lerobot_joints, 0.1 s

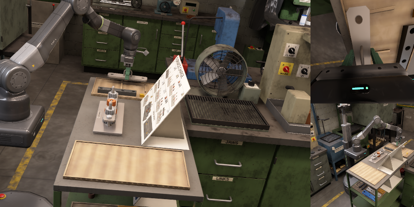R joints -48 54 56 0 70 51, 541 429 55, 0 0 -100, -5 -100 0, 50. Torso joints 480. Base. Camera 540 -1416 737, 9 91 -41, 99 -3 13
{"j1.pos": -47.5, "j2.pos": 53.7, "j3.pos": 56.3, "j4.pos": -0.2, "j5.pos": 70.0, "j6.pos": 50.7, "grip.pos": 45, "t1.pos": 479.9, "forward.pos": 0.0, "left.pos": 0.0, "turn_left.pos": 0.0}

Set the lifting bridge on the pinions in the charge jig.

{"j1.pos": -46.7, "j2.pos": 50.5, "j3.pos": 57.5, "j4.pos": -0.2, "j5.pos": 72.0, "j6.pos": 53.3, "grip.pos": 37, "t1.pos": 480.3, "forward.pos": 0.0, "left.pos": 0.0, "turn_left.pos": 0.0}
